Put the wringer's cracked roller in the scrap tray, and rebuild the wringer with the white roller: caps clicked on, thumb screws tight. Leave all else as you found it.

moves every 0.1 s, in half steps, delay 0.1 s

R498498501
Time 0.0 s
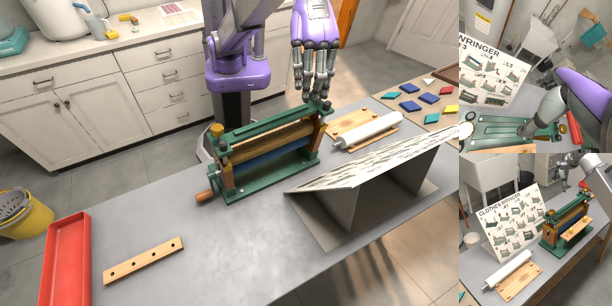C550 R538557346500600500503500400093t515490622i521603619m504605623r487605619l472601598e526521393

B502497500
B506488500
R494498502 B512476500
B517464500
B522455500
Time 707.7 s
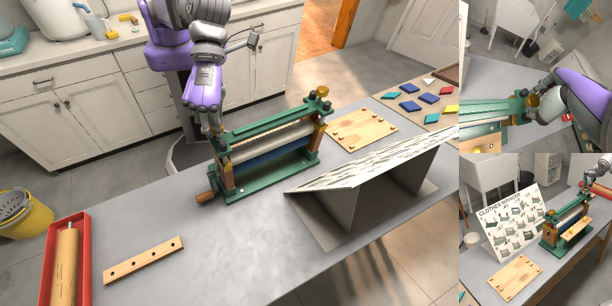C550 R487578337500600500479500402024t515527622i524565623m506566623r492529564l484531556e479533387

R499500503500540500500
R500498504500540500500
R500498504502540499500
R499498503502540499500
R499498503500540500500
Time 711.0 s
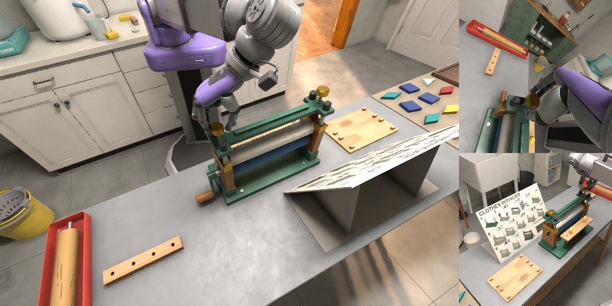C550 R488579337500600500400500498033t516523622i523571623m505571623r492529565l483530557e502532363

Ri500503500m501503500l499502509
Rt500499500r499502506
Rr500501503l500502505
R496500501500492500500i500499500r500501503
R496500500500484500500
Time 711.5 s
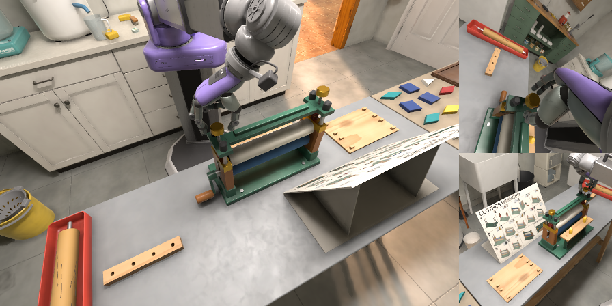C550 R488579337500600500400500498046t515517622i523579623m506578623r491531576l482532569e502532363

R497498499500474500500l500500502
R498496501500464500500
R499498503500448500500
R497498503500438500500
R497498503500432500500
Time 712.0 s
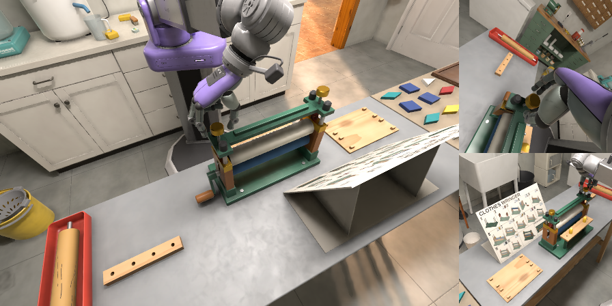C550 R487579337500600501404500471046t515517622i523578623m506578623r491531578l481532570e500532369

R497498503500430500500
R497500503499430498500
R499498503497430499500
R498498501497432499500
R498498501499432498500
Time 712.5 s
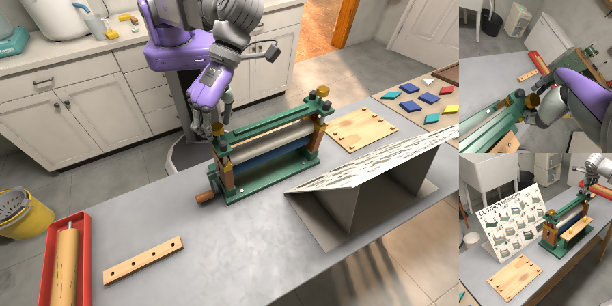C550 R487579337499600501439501421046t515517622i523578623m506578623r491531578l481532571e489533382

R496498501499430498500
R496496501499430498500
R498496501499430498500
R498498501499430498500
R496498501499430498500
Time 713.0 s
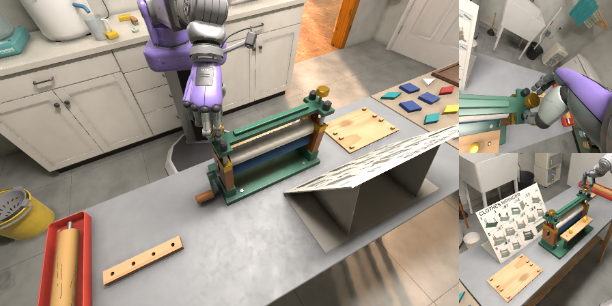C550 R487579337499600501496501400046t515517622i523578623m506578623r491531578l481532571e475533387

R496498501499430498500
R498496501499430498500
R498498501501432497500
R496498501501432497500
R496498500501430497500
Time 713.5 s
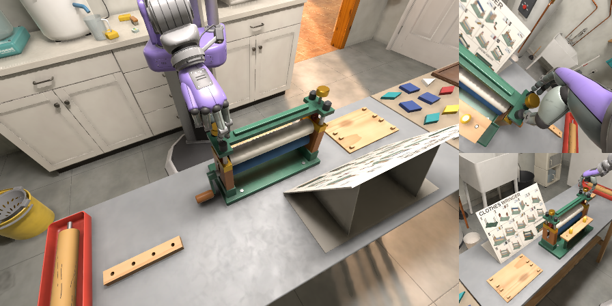C550 R487578337498600500555501416046t515517622i523578623m506578623r491531578l481532571e463533382

R497498499501430497500
R498498501502432499500
R498498501502442499500
R498498501501454497500
R498498501501468497500
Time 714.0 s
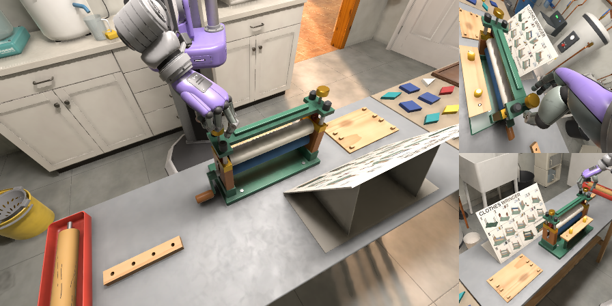C550 R487578337499600499592501461046t515517622i523578623m506578623r491531578l481532571e456532369

R496498501502478499500
R498498501502488499500
R498498501
R499498503500498500500
hold
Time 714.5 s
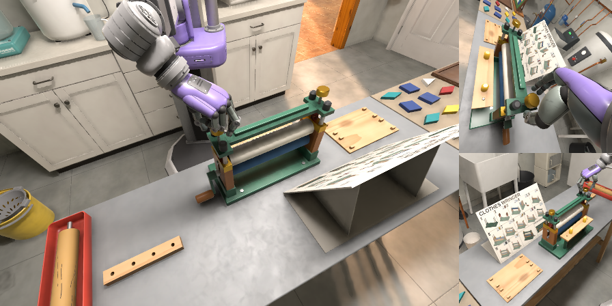C550 R487578336500600500598500478046t515517622i523578623m506578623r491531578l481532571e455532364

R498498501500500500500
Rt500501500i500499500m500498500
Rt500504500i500495500m500495500
R497498503t500508500i500492500m500492500
Rt500510500i500490500m500490500
Rt500510500i500489500m500490500
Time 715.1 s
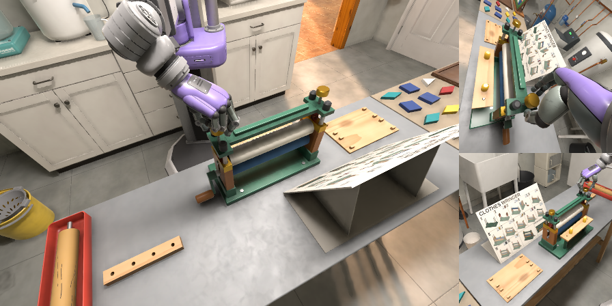C550 R487579336500600500598500478037t515520622i523573623m506573623r491531578l481532571e455532364

R498498501t500509500i500496500m500495500
Rt500503499m500497499l501500500
Rt502515494i499493498m500492496r500499497l501500497
Rt503525489i498487496m500486494r500499496l502499496
Rt503528488i498485496m499485493r500499496
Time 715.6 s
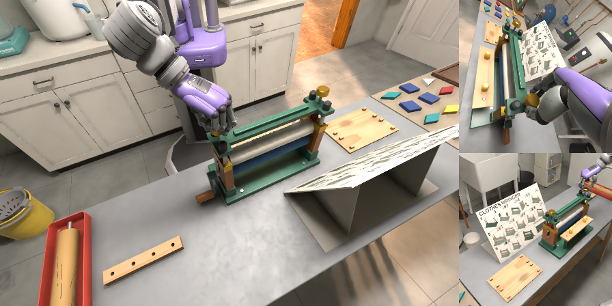C550 R487578337500600500598500478026t515526622i524567623m506567623r491531578l482532570e455532364

R499498503500502500500t503528488i498484496m499484494r500499496l502500496
R499498503500508500500r500499496l502500496
R499498503500516500500r500499496l501499496
R498498501500528500500r500499496l500499496
R498498501500536500500r500499496l500499496
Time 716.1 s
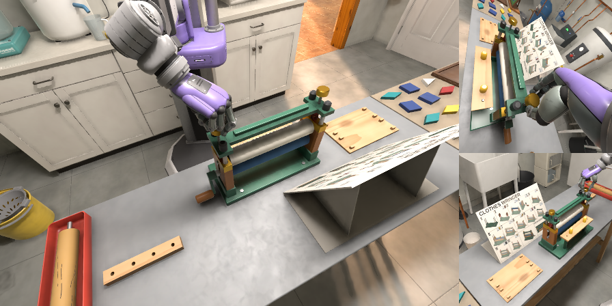C550 R487579337500600500596500471023t515527621i524566623m506566623r492529572l484531562e455533365

R496498501500540500500r500499496
R496498501500540500500r500499496l501501498
R496498501500542500500
R496498501500542500500r500500497l500501499
R499498503498540501500
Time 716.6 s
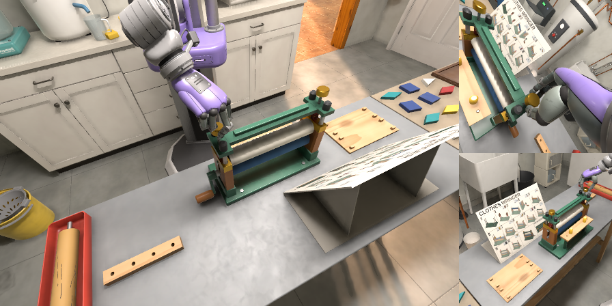C550 R487579337500600501579500439023t515527621i524567623m506566623r492528567l484531557e457533374

R499498503498540501500
R499498503500540500500
R501498502500540500500r500501498
R499498503500540500500
R499498503500540500500
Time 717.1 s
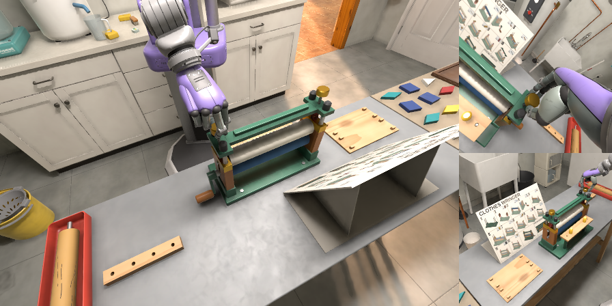C550 R487579337500600500549500413023t515527621i524566623m506566623r492528565l483531557e463533383

R499498503500540500500
R499498503500540500500
R499498503501542502500
R499498503501542502500
R499498503500540500500
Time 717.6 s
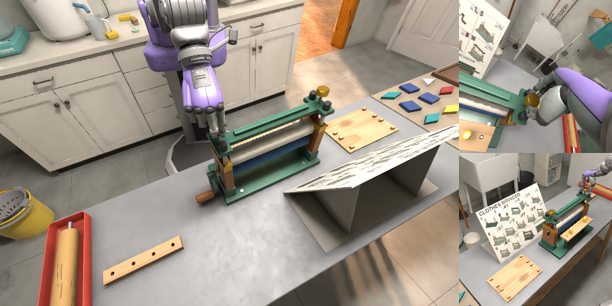C550 R487579337500600500518500402023t514527621i524566623m506566623r492529565l483531557e469533386

R499498503500540500500t505528489r500500498
R498498501500540500500
R498498501501540502500
R498498501501540502500
R498498501500542500500
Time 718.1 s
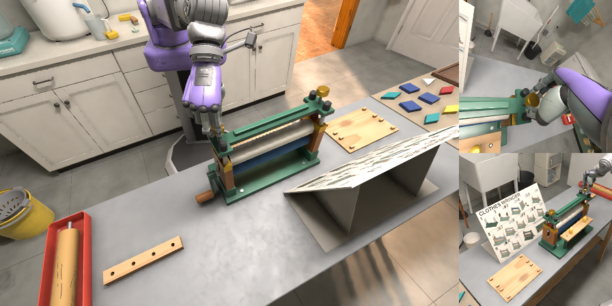C550 R487579337500600500483500402023t515527621i524566623m506565623r492528564l483531557e477533387

R498500501500540500500
R498500501502540499500
R498498501503540501500
R498498501501542502500
R499498503500542500500
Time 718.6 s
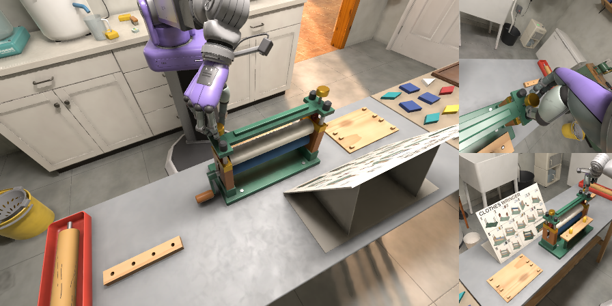C550 R487579337500600500449500414023t515527622i524566623m506565623r492528564l483531557e485533385

R499498503500540500500
R496500501502540499500
R496500501502540499500
R498500501503540501500
R498500501501540502500
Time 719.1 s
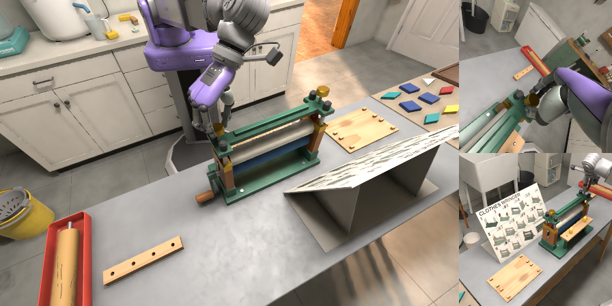C550 R487579337501600500421500438023t516527622i524566623m506565623r492528564l483531557e493533379

R496500501500540500500
R496500501500540500500
R498498501502540499500
R500498500502540499500
R498498501500540500500
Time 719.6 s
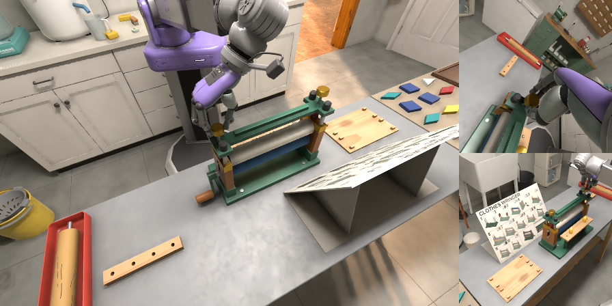C550 R487579337500600500405500470023t516527622i524566623m506565623r492528564l483531557e499532371

R498498501500540500500
R498498501502532499500
R498498501502524499500
hold
R498498501500504500500
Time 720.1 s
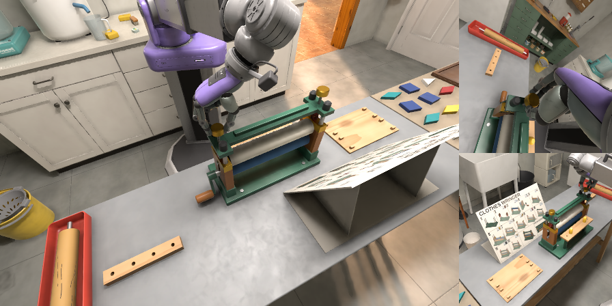C550 R487579337500600500400500498023t516527622i524566623m506565623r492528564l483531557e502532363

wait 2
Rt503522492i498488497m500489496
Rt501508498i499496499m500496499r500500499
Rt500499500i500501500m500501500r500500499
Rr499500500
Ri500501500m500501500r499500500
Rt500499500r500500499
Rt500497500i500503500m500503500r500500499
Rt500494500i500506500m500508499r500500503l500500504
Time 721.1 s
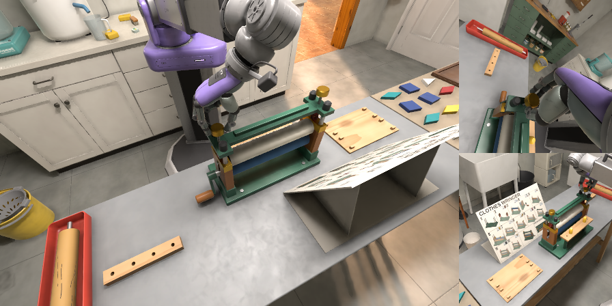C550 R487579337500600500400500498029t515524622i524569623m506567623r492528565l483531557e502532363

Rt500492500i500509500m500511499r500501506l499500505
Rt500495500l500500505
Rm501504500r499503506l500501508
Ri499501500r499502507
Rr499501506
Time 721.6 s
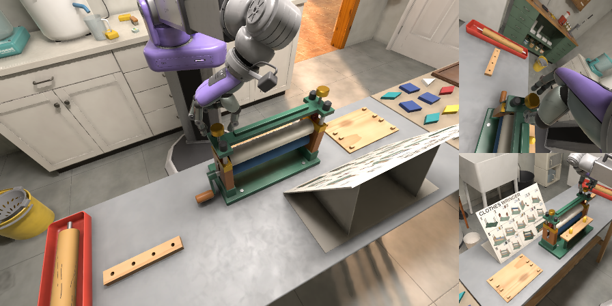C550 R487579337500600500400500498046t515517622i524578623m506579622r492531573l482531565e502532363

R496498501500492500500r500500502l500501502
R496498501500484500500r500500501l500501502
R496496501500474500500
R498496501500464500500l500500502
R499498503500450500500
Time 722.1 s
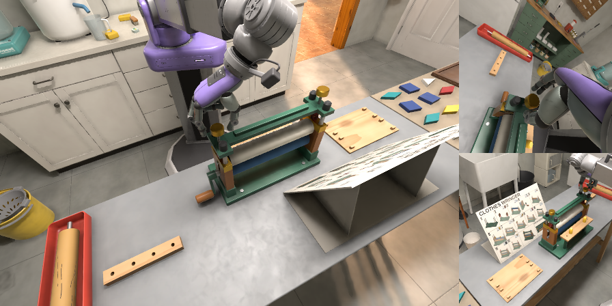C550 R487579337500600500401500485046t515517622i523578623m507579623r491531578l482533569e501532365

R499500503500438500500
R497500503499432498500l500500501
R497498503499430498500
R499498503499430498500l500500501
R498498501497430499500
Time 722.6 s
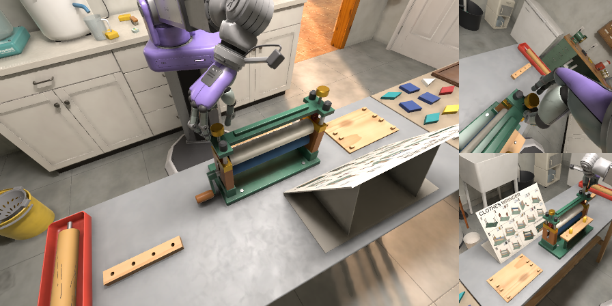C550 R487579337500600501425501434046t515517622i523578623m507579623r491531578l482532570e494533378

R498498501497430499500
R497496503499430498500
R497496503499430498500
R496498501499430498500
R496498501499430498500
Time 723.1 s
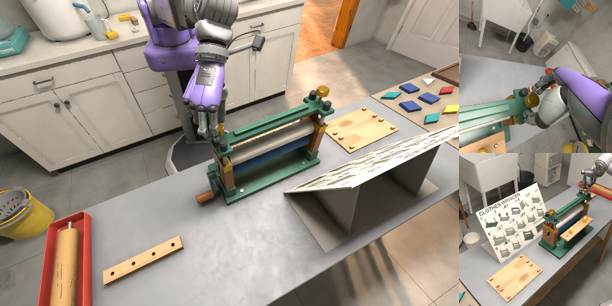C550 R487579337500600501477501403046t515517622i523578623m507579623r491531578l482532570e481533386

R496498501499432498500
R496498500499430498500
R496498500499430498500
R497498499499430498500
R498498501501430497500
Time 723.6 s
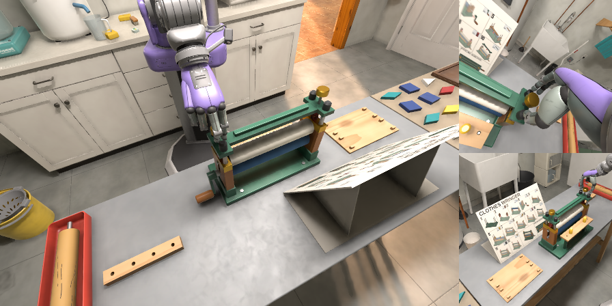C550 R487579337499600500538500408046t515517622i523578623m507579623r491531578l482532570e467533385

R498500501501432497500
R498500501501430497500
R498500501501430497500
R498498501502432499500
R498498501502442499500
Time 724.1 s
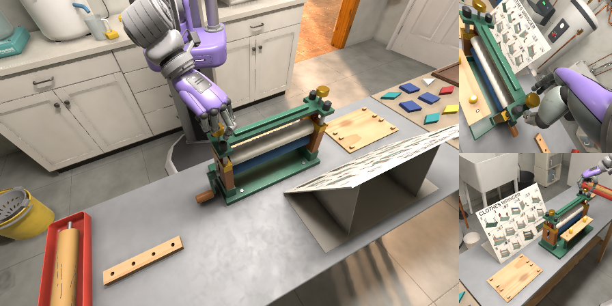C550 R487579337499600500584500446046t515517622i523578623m507579623r491531578l482532570e457533374

R499496503501454497500
R499498503501468497500
R499498503502478499500
R498498501500488500500
hold
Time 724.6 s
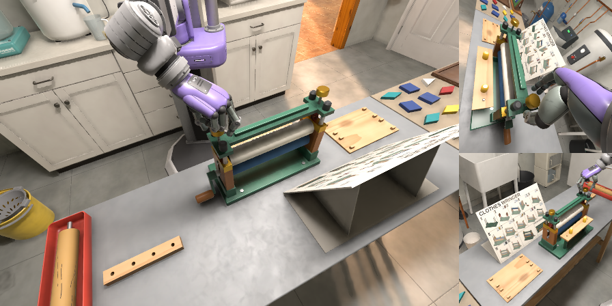C550 R487579337500600500597500476046t515517622i523578623m507579623r491531578l482532570e455533365

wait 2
Rt500503500i500497500m500497500
Rt500506500i500493500m500494500
Rt500509500i500490500m500491500
Rt500510500i500489500m500490500
Rt500509500i500495500m500496500
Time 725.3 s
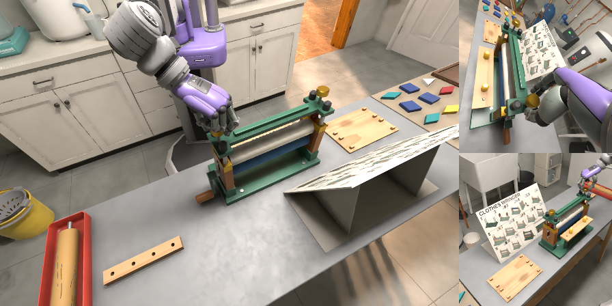C550 R487579337500600500597500477031t515524622i523570623m507571623r491531578l482532570e455533364

Rt500498500i500499500m500496500
R496498501502504499500t501508497i499493498m499495498r500500498l501500500
R496500501502512499500t502520492i499487497m499490496r500499496l501499497
R496500501500522500500t503529488i498483495m499486494r500499496l502499496
R496498501500532500500r500499496l502499496
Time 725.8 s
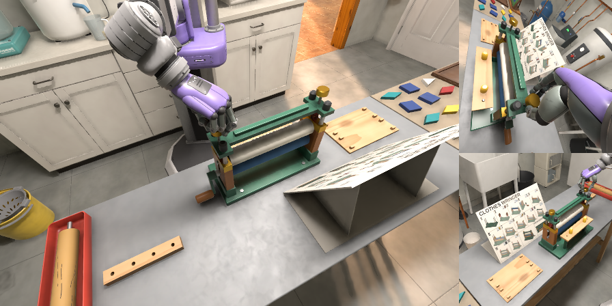C550 R487579337500600501596500472024t515527621i524566623m506567622r491531576l482531568e455533364

R496496501500538500500i497482496m500486495r500499496l502500496
R496496501500540500500r500499496l501499496
R496496501500540500500r500499496l501499496
R496498501498540501500t504527489m499485494r500499496l500499496
R498498501498540501500r500499496
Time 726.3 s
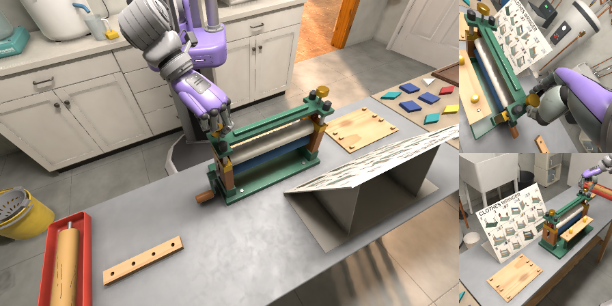C550 R487579337500600501581500441024t515528621i524566623m507567623r492529571l484530561e457533373

R498498501500540500500r500499496l500501498
R498498501500540500500i498483495m499486495r500500496
R499498503498540501500
R497498503498540501500t504527489i497484495r500500497l500501499
R497498503500540500500
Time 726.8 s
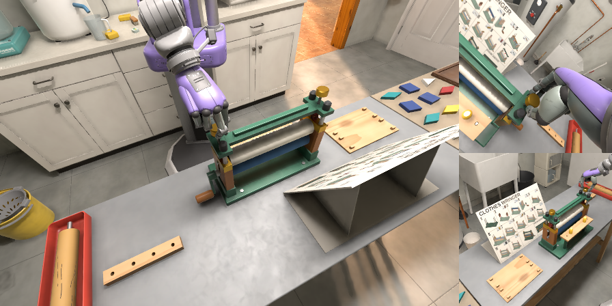C550 R487579337501600500555500416024t514527621i525566623m506567623r492529566l483531558e461533381

R497498503500540500500
R496498501500542500500i498483495m500486494r500501497
R496498501501540502500
R496498501501540502500
R496498501500540500500
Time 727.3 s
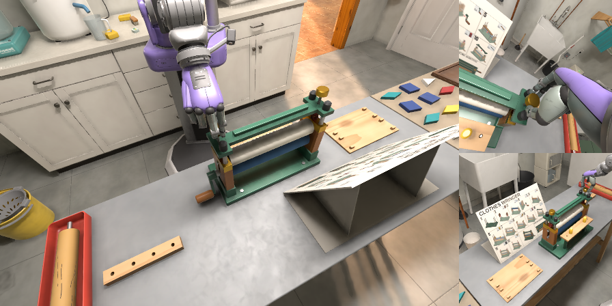C550 R487579337500600501522500402024t515527622i525566623m506567622r492529564l483531556e468533386

R496498501500540500500
R496496501500540500500
R496496501500540500500
R498498501498540501500
R498496501501540502500
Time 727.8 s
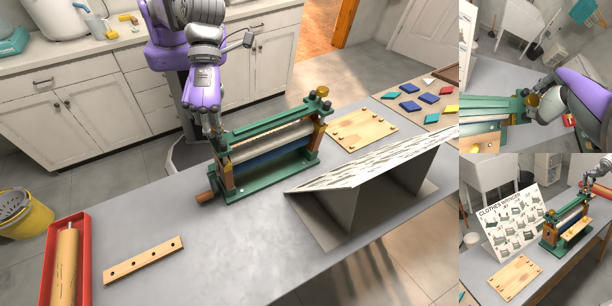C550 R487579337501600500486500401024t515527622i525566623m506566622r492529564l483531556e475533387

R498496501501536502500t504528488
R498498501500528500500
R496498501500520500500
hold
R498498501
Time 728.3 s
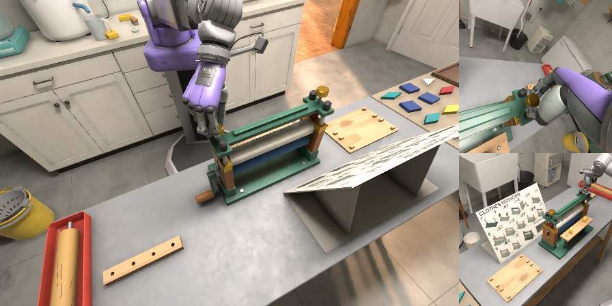C550 R487579337501600500461500408024t515527622i525566623m506566622r492529564l483531556e482533386

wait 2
R498498501500506500500
R498498501498514501500
R498498501500522500500
R498498501500528500500
R498498501500532500500
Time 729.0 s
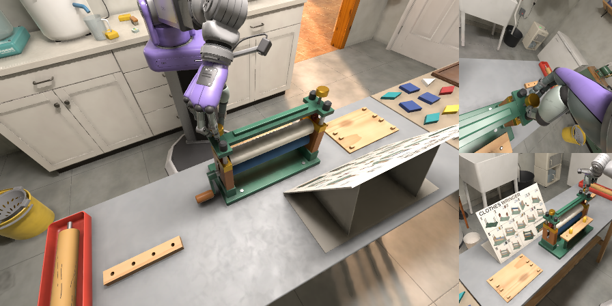C550 R487579337500600500453500412023t514527621i525565623m506567622r492529564l483531556e485533385

R499498503500532500500t507528488i496483495
R498500501500526500500
R496500501500520500500
R496498501500512500500
Rt510529488
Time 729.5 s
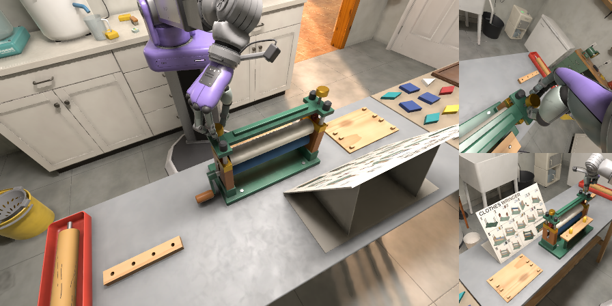C550 R487579336500600499434500425024t512527621i524565623m506567622r492529564l483531556e490533382

hold
hold
R497500503501506502500
R499500503503512501500
R499498503502520499500
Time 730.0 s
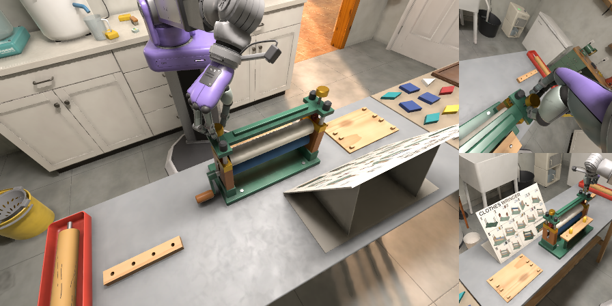C550 R487579336500600500432500427024t513527621i524565623m506567622r492529564l483531556e491533381

R499498503500526500500
R497500503500528500500
R497500503500528500500
R497498503500528500500t511528488
R497498503500528500500
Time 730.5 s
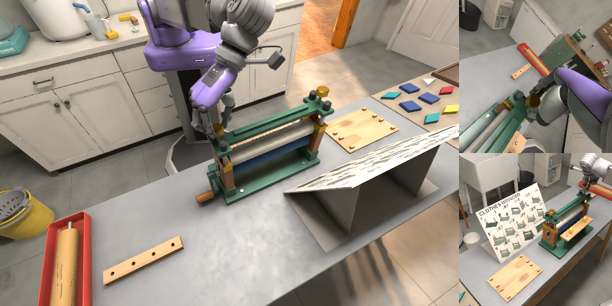C550 R487579336500600500417500444023t513527621i524565623m507567622r492529564l483531556e496533376

R498498505502524499500
R498498505502518499500
hold
hold
R498498505500508500500t513532485i497481494m499483493
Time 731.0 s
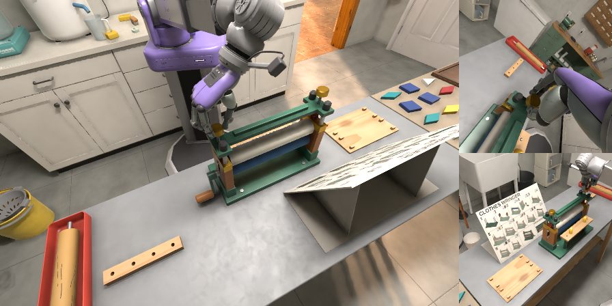C550 R487579336500600500410500456023t513527621i524564623m507568622r492529564l483531556e498533373

R498500505500514500500t513535483i497480494m498481492
R498498505500522500500t513536482i496479493
R499498503500526500500m499480491
R497498503500528500500t514536482
R498498505500530500500t516536482m500480491
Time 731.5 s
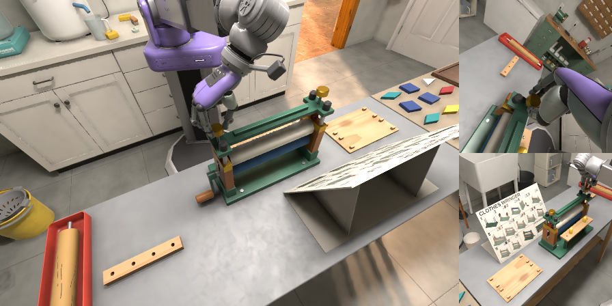C550 R487579336500600500405500469022t511528621i524564623m506568622r492529564l483531556e500533369

R500498504502530499500
R499498503502530499500
R500498504500524500500t519536481
R498498505500518500500
R498498507502512499500
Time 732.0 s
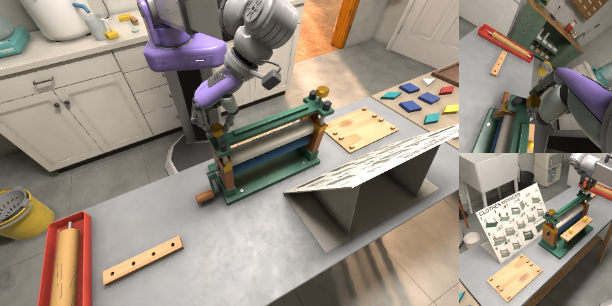C550 R487579336500600499400499490020t520530621i523563623m507568622r492529564l483531556e502533364

Rt498523489i498481493m498479490
Rt490504499i499487495m499487494
Rt490505500i499487496m499486495
R505496507t490503501i498486496
R502496506t490502501m499486495
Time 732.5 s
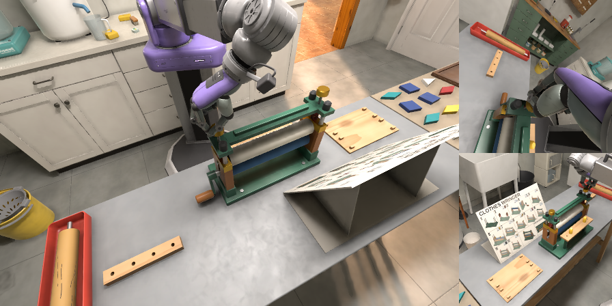C550 R486579335500600500400500495000t529553611i523559622m507563621r492529564l483531556e502533363

R499498503t489499502i499487496m499487496
R496498500t488495504i499491497m499491497
R495496498t488492505i500493498m499494498
R495492498t488491506i500495499
R496488500t488490505i500496499m500497499r500500499
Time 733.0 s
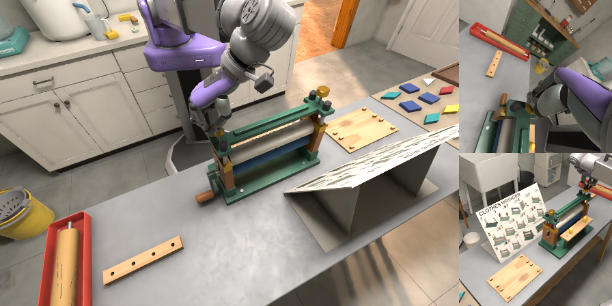C550 R485578335500600500400500495000t527549615i523557622m506560622r492529564l483531556e500532362

R499480503t489490505i500497499m500498500r500500501l501500503
R502474506t490491504r500500503l501500505
R502472506t492492504i500503501m500502501r499501504l501500506
R499476503t495491503i500506501m500504501r499501507l500500508
R496484500
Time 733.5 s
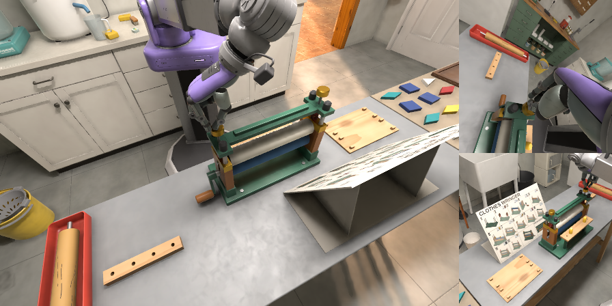C550 R485574335500600500400500495003t517539621i524556621m506558622r492529568l483531560e500528362

hold
R498498501t500499500r500501503l500500502
Rr500501503l500500502
Rt500499500i500501500m500501500r500501503l500501502
R501496504500496500500t500495500i500505500m500505500r500501502l500501505
R507492508500490500500t500492500i500508500m500508500
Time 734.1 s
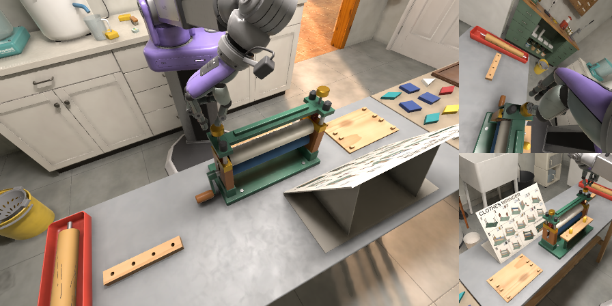C550 R485572335500600500400500494014t515533622i524562623m506562623r491531577l482531567e500527362

R518486513500482500500t500490500i500510500m500510500r500500501
R525480516500476500500t500489500i500511500m500511500l500501501
R533476519500470500500t500490500i500510500m500510500
R538474522498464501500
R538480522499460498500
